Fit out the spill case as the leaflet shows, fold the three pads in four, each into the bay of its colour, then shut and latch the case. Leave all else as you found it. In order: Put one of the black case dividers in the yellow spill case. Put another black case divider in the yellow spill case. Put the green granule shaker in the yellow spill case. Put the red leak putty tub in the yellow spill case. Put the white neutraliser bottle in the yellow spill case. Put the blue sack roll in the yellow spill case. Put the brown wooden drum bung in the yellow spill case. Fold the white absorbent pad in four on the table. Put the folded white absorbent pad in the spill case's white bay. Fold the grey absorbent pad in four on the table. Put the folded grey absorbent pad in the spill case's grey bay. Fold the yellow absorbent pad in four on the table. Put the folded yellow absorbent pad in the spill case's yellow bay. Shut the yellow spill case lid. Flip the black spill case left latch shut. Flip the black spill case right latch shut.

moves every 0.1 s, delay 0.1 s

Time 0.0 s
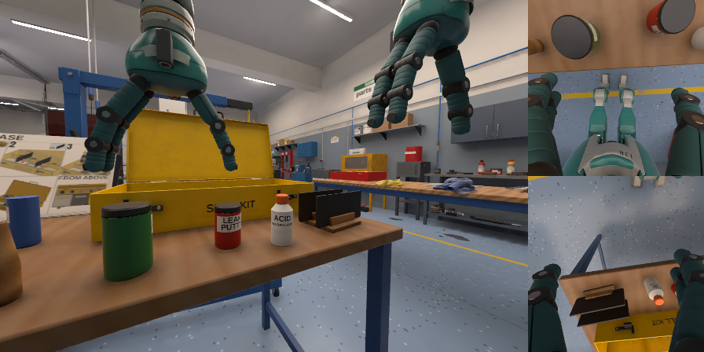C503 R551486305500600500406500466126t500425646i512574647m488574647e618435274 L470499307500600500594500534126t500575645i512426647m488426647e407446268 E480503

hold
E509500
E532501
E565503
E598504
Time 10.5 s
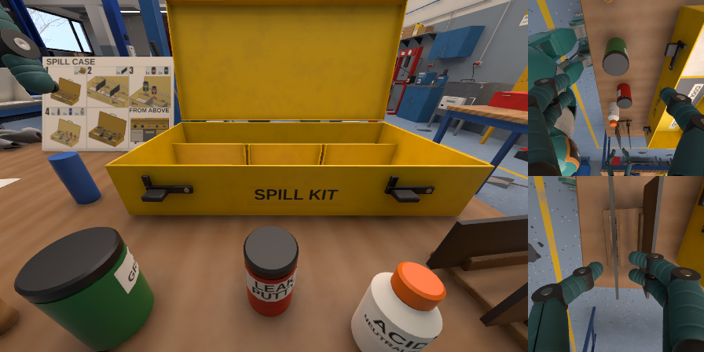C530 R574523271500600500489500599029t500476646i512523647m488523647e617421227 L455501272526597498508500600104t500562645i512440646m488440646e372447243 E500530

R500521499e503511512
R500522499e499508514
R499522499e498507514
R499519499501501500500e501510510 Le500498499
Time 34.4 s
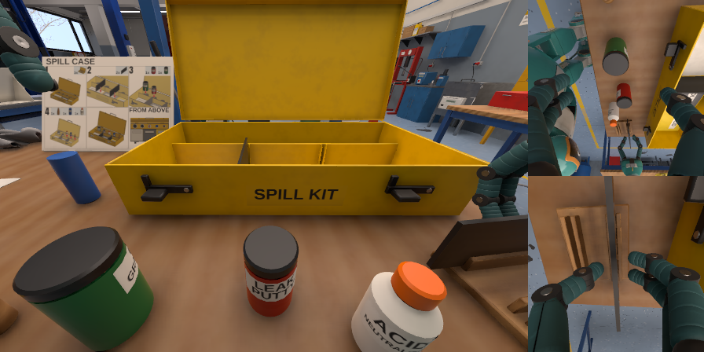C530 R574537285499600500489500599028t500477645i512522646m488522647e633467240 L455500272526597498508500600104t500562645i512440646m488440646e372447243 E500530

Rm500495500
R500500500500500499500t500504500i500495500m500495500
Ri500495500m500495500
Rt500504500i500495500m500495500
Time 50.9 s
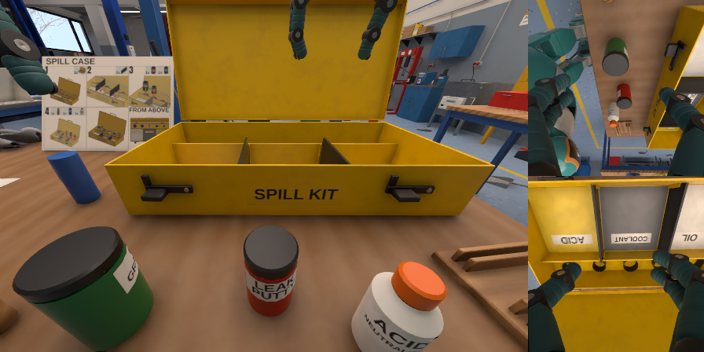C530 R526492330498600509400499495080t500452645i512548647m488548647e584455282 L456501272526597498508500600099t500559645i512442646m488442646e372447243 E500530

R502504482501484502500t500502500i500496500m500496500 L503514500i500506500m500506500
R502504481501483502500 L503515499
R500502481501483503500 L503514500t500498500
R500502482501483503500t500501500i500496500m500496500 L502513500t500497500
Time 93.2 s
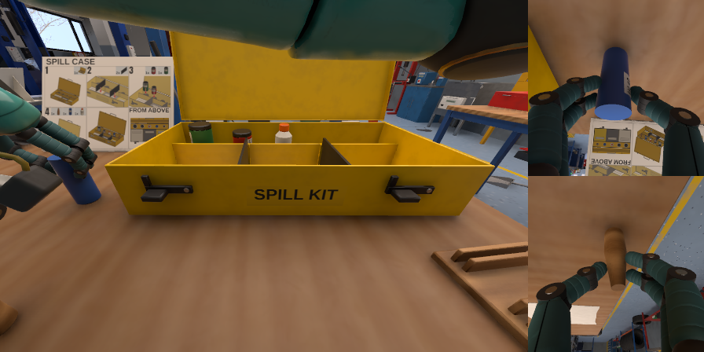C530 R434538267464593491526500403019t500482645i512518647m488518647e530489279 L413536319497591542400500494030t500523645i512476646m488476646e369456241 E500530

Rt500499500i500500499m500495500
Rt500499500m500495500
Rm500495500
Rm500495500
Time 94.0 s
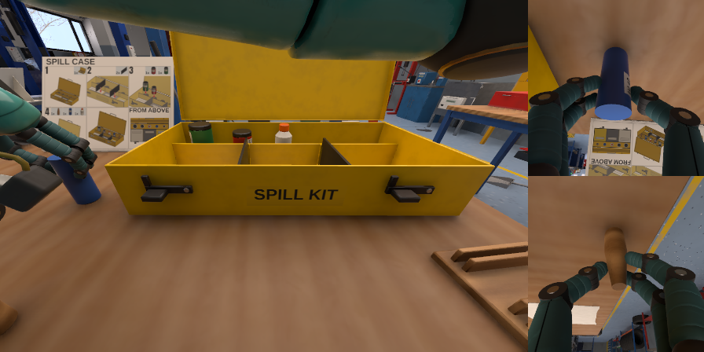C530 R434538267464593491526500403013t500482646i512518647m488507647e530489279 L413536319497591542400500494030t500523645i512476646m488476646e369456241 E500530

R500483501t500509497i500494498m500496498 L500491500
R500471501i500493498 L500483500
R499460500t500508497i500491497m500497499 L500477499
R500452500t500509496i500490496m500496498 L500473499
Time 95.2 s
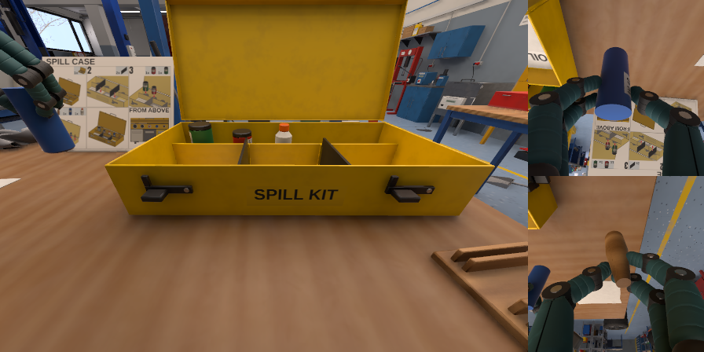C530 R445504274462593500501500400005t500488644i512518647m488501644e538472284 L414509319498591542400500495030t500523645i512476646m488476646e368447236 E500530

R527499518500518499500e525496505 L508487507500508500500
R526498518500518499500t500511495i500484494m500498499e524495503 L509492508500509500500
R528498516500517500500t500512495i500483494 L510495509500510500500
R529499515499517500500 L511498510500510500500
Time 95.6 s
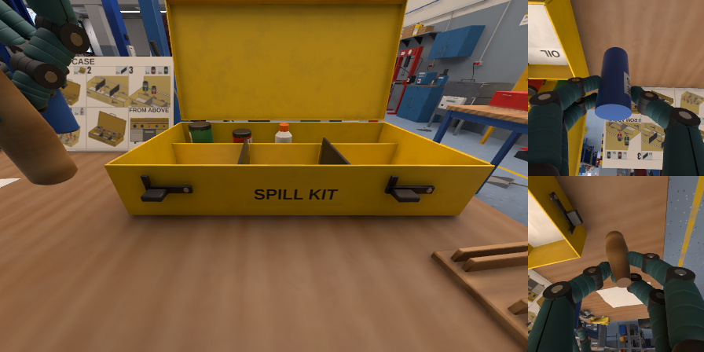C530 R458503283464593510473500404005t500488645i512518647m488501644e550471287 L417503322502591542400500505030t500523645i512476646m488476646e370445238 E500530

R530499516499518499500i500482493 L512501509500510500500
R529499517500518499500 L513500509500509500500
R527501517500518500500 L514500510500509500500
R527502517500518500500 L517499511501508500500
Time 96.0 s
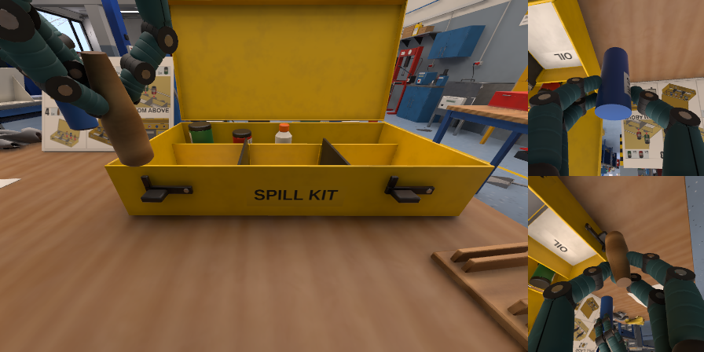C530 R469503289468593518451500413004t500488645i512519647m488501644e560471287 L422503326508591541402500519030t500523645i512476646m488476646e372446243 E500530

R527501518500518499500 L521499512501505500500
R526500518500517499500 L523498512500503500500
R527501517500517500500 L523499511
R527501517500518500500 L523499510
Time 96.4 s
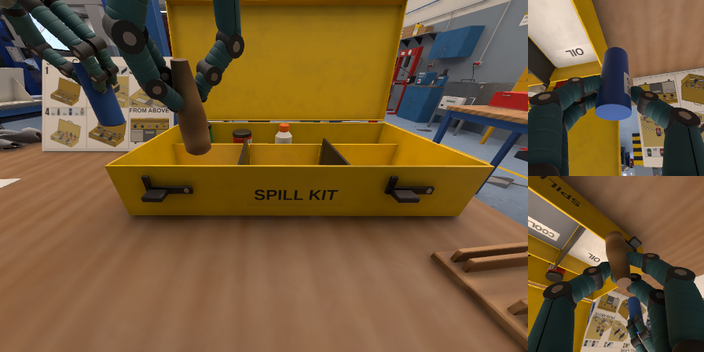C530 R481503297474593526429500429004t500488645i512518647m488501644e569471286 L430502331512591541404500528030t500523645i512476646m488476646e376447250 E500530

R525500518501518499500m500499501 L524499510
R523500522501518499500 L525499511
R524501528500518500500 L525499512
R524501534500517500500 L525499512
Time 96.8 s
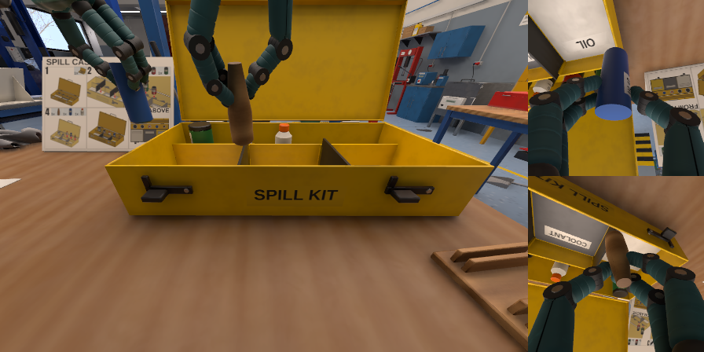C530 R493504305482593533413501451004t500488645i512519647m488501645e576471285 L441502336512591540404500529030t500523645i512476646m488476646e383448259 E500530

R524500538500516500500 L525500511e519497517
R523499541500516500500 L525500511
R522498542500517500500 L525500511
R522498543501517500500 L526500511
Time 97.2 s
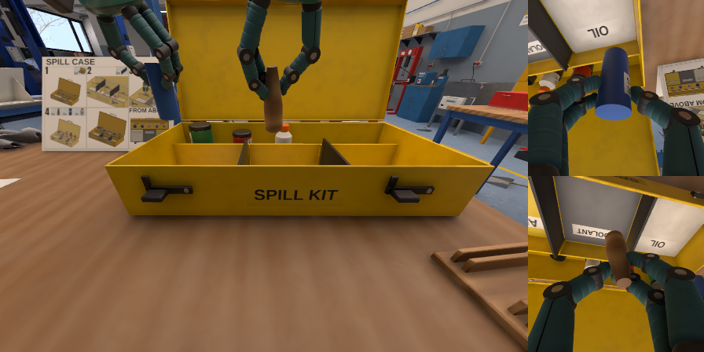C530 R505504324492593536402500478004t500488645i512518647m488501645e579470284 L454502341512591540404500529030t500523645i512476646m488476646e391447267 E500530

R523498544501516500500 L526499511
R522499542501515500500 L524499511
R520499539501514499500 L522500509
R516500532501512499500i500481492 L518501507
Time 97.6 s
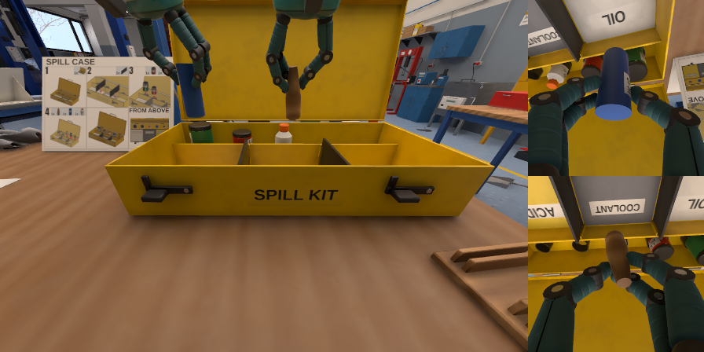C530 R514503341500593537400500500004t500488645i512519647m488501645e577468285 L464502346512591540404500529030t500523645i512476646m488476646e401448274 E500530

R512500523501509500500 L513501505
R507500514501505500500 L508501503
R502500506
hold
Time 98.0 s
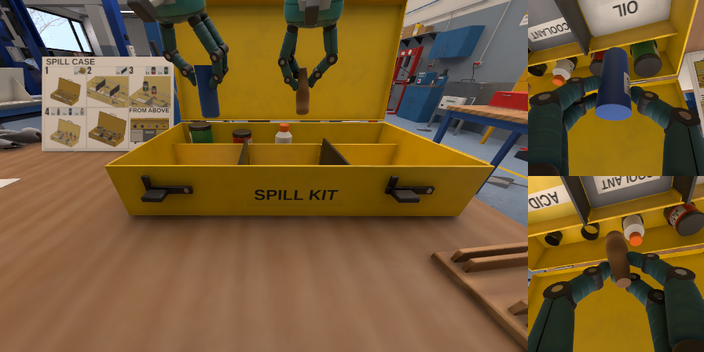C530 R521503354507593536402501517004t500488645i512518647m488500645e573467286 L471502349512591540404500529030t500523645i512476646m488476646e406449277 E500530

hold
hold
B500499500
B500495500
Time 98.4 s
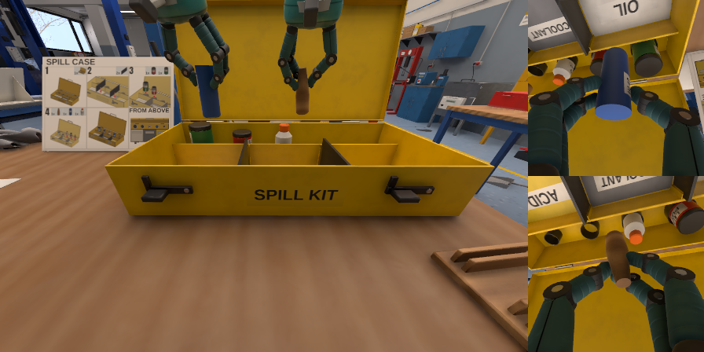C530 R521503354507593537402501517004t500488645i512518647m488500645e573467286 L471502349512591540404500529030t500523645i512476646m488476646e406449277 E500530

B500489500
B500483500
B500478500
B500474500
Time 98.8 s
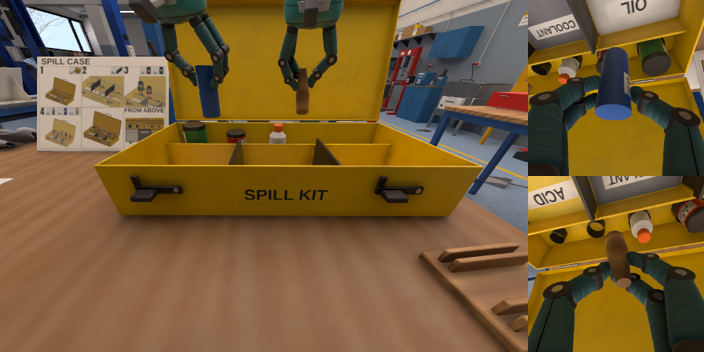C530 R521503354507593537402501517004t500488645i512518647m488500645e572467286 L471502349512591540404500529030t500523645i512476646m488476646e405449277 E500530

R501500500 B500471500
Ri500481492m500501500 B500468500
B500466500
B500465500
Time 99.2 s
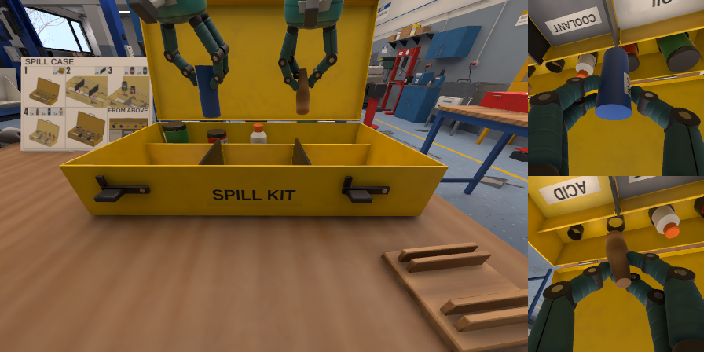C530 R521503354507593537402501517004t500488645i512518647m488501645e571467286 L471502349512591540404500529030t500523645i512476646m488476646e404449277 E500530

B500465500
B500466500
B500468500
B500470500
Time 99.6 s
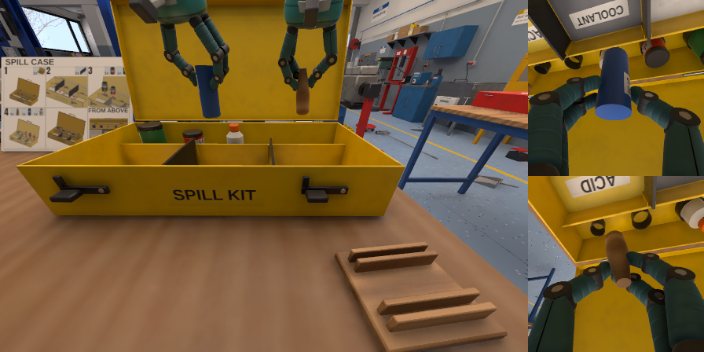C530 R521503354507593537402501517005t500488645i512518647m488501645e571467286 L471502349512591540404500529030t500523645i512476646m488476646e404449277 E500530

B500474500
Li500509498m500514495 B500478500
B500483500
B500488500
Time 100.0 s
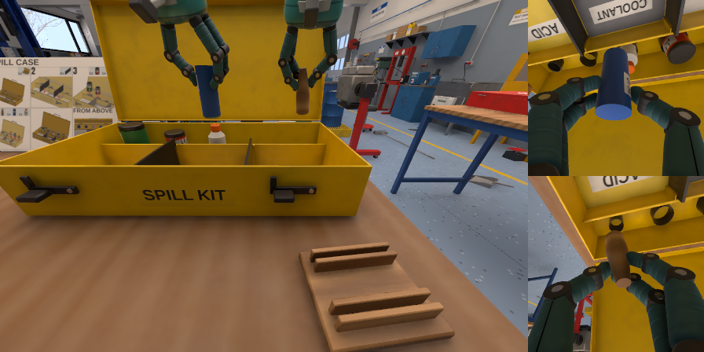C530 R521503354507593537402501517005t500488645i512518647m488501645e572467286 L471502349512591540404500529030t500523645i512476646m488476646e405449277 E500530

B500494500
hold
hold
R499503505498500502500
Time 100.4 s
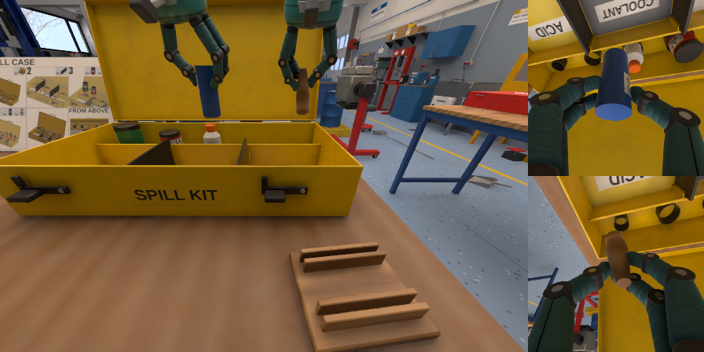C530 R521503354507593537402501517005t500488645i512518647m488501645e573467286 L471502349512591540404500529030t500523645i512476646m488476646e406449277 E500530

R501507510497500504500
R502511515495500506500
R501513519494499508500
R501516517495499507500i500480491
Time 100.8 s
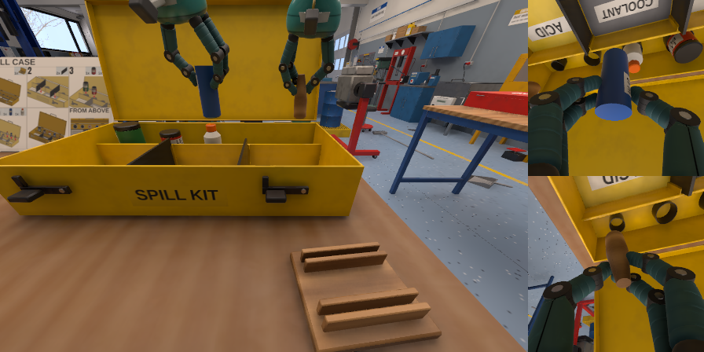C530 R522507359501595531402495517005t500488645i512518647m488501645e571468286 L471502349512591540404500529030t500523645i512476646m488476646e406449277 E500530

R501520513496500505500
R501522508
R500521504500500501500
R500517502
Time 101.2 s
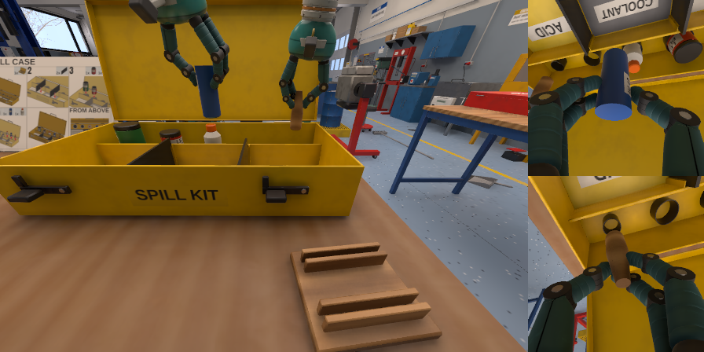C530 R522516364494596526402489517005t500488645i512518646m488501645e566471287 L471502349512591540404500529030t500523645i512476646m488476646e406449277 E500530

R500512501
R500506501
hold
hold
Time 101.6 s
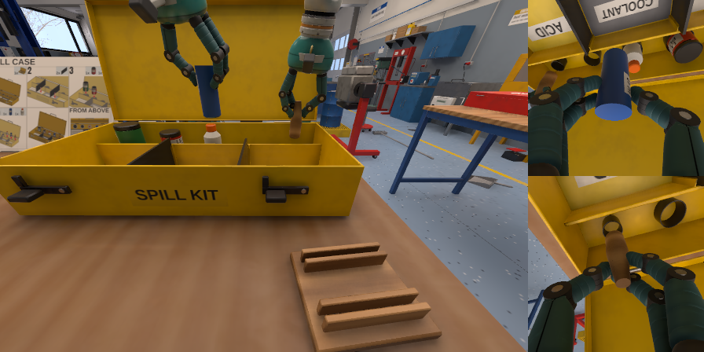C530 R522520365494596526402489517005t500488645i512518646m488501645e566474287 L471502349512591540404500529030t500523645i512476646m488476646e406449277 E500530

hold
R500504500
R500508501
R499511502
R499512502
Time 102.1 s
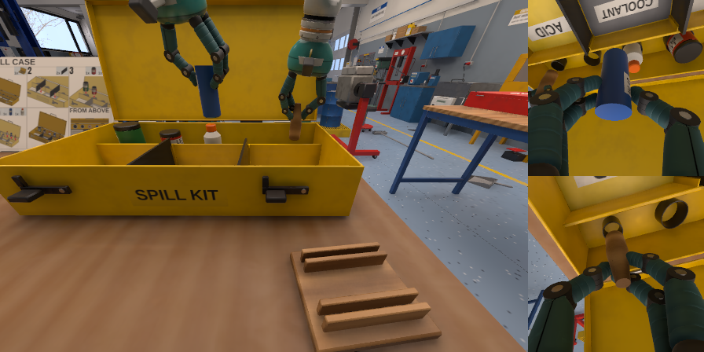C530 R522522365494596526402489517005t500488645i512518646m488501645e565475287 L471502349512591540404500529030t500523645i512476646m488476646e406449277 E500530

R500512501m500502501
R500511501
R499510500
R499510500
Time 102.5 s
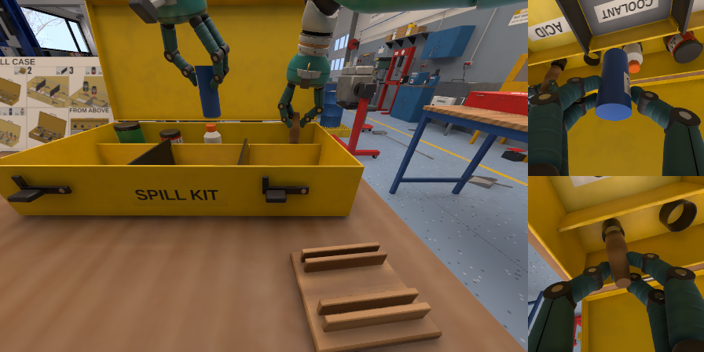C530 R522527365494596526402489517005t500488645i512518646m488502646e564478286 L471502349512591540404500529030t500523645i512476646m488476646e406449277 E500530

R499509500t500511495m500499500
R500507500
R500505500
R500504500
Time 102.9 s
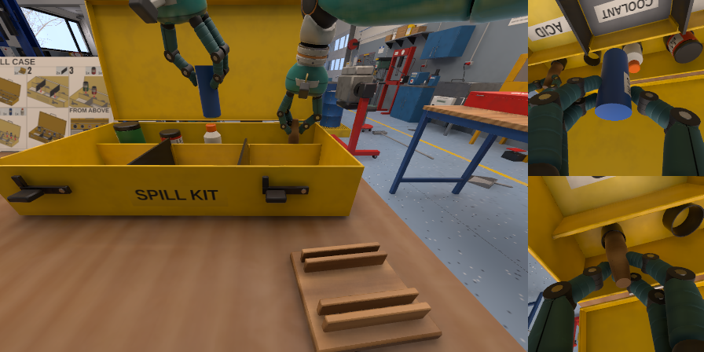C530 R521531365494596526402489517005t500488645i512518646m488502646e564480286 L471502349512591540404500529030t500523645i512476646m488476646e406449277 E500530

hold
hold
hold
R500503500
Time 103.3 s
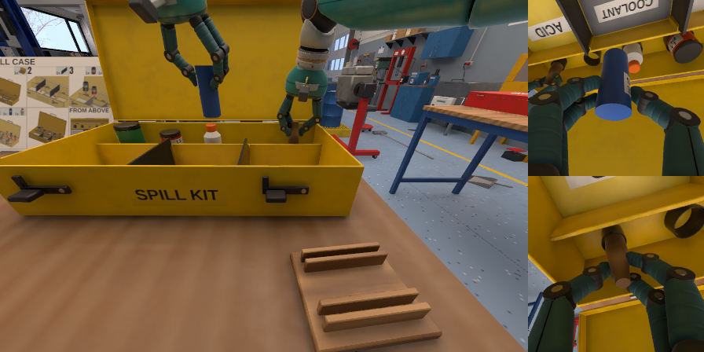C530 R521532365494596527402489517005t500488645i512518646m488502646e564480286 L471502349512591540404500529030t500523645i512476646m488476646e406449277 E500530

R500506500
R500508499
R500509500
R500508500
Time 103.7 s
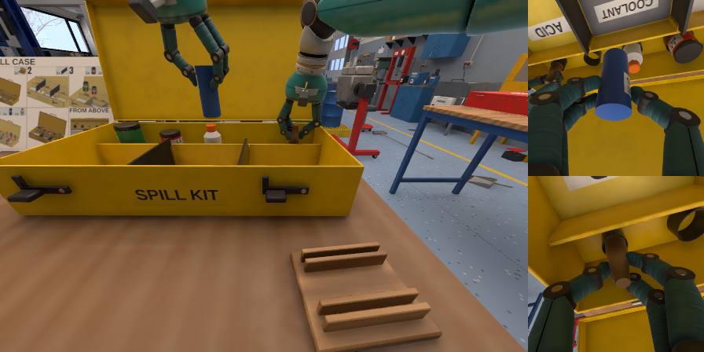C530 R521535365494596526402489517005t500488645i512518646m488502646e564481286 L471502349512591540404500529030t500523645i512476646m488476646e406449277 E500530

R500505500
R500503499
hold
hold
